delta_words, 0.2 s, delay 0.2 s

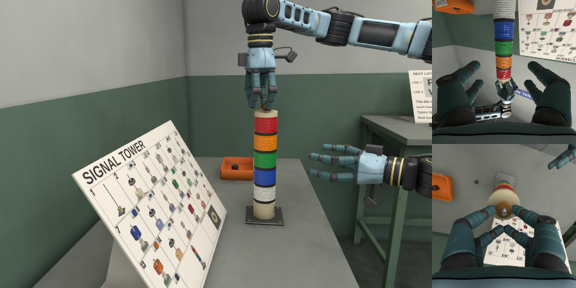R 106 97 758, 0 100 0, 14 0 -99, 22, tips 19 -19 130, 19 19 131, -19 6 126, -19 -7 126. L 241 219 676, -81 0 59, -59 0 -81, 76, tips 19 46 131, 19 -46 131, -19 -46 131, -19 46 131. Base. Camera 407, 0 25 97, 100 2 0

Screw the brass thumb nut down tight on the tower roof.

R right 8 away 18 cw 63 close 15t500512496i499480491m500497498r500505498 L right 0 tipaway 0 open 1t500501500i500500500m500500500r500500500 B500500500
